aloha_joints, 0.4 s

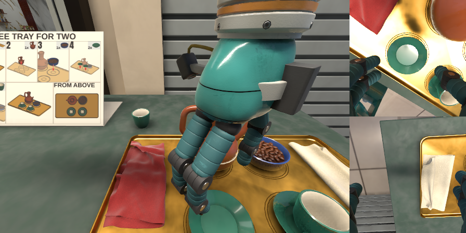R joints 85 114 -86 128 100 -72 -59, 298 -425 168, 0 0 -100, 0 100 0, 126, tips 0 -74 146, 12 73 147, -12 73 147. L joints 95 24 -80 107 -94 83 48, 319 -60 110, 0 0 -100, 58 -82 0, 75, tips 0 47 146, 12 -45 146, -12 -46 147. Torso joints 480. Base. Head 0 30. Camera 199 0 259, 87 0 -50, 0 -100 0
[1.664, 0.423, -1.394, 1.875, -1.638, 1.455, 0.833, 0.60, 0.000, 0.047, 0.146, 0.012, -0.045, 0.146, -0.012, -0.046, 0.147, 1.480, 1.990, -1.503, 2.233, 1.748, -1.257, -1.031, 1.00, 0.000, -0.074, 0.146, 0.012, 0.073, 0.147, -0.012, 0.073, 0.147, 0.480, 0.000, 0.000, 0.000, -0.001, 0.521]

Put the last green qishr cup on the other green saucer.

[1.599, 0.702, -1.387, 2.034, -1.632, 1.447, 0.705, 0.61, 0.000, 0.047, 0.146, 0.012, -0.046, 0.146, -0.012, -0.047, 0.147, 1.480, 1.990, -1.502, 2.233, 1.747, -1.258, -1.030, 1.00, 0.000, -0.074, 0.146, 0.012, 0.073, 0.147, -0.012, 0.073, 0.147, 0.480, 0.000, 0.000, 0.000, 0.000, 0.520]
